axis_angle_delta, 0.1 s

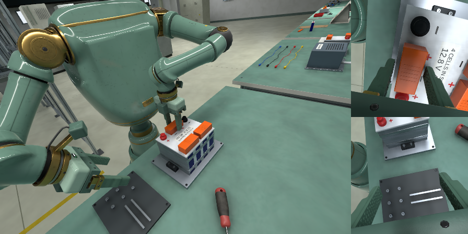R 362 -290 197, 0 62 -79, 100 0 0, 90. L 309 -17 136, 0 0 -100, 100 -1 0, 46. Base. Camera 680 -335 504, -61 55 -57, 73 66 -15

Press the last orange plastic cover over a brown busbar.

right position: 0.0 0.0 0.0
left position: 0.0 0.0 0.7; rotation: 0.72 -0.61 0.32 0.1
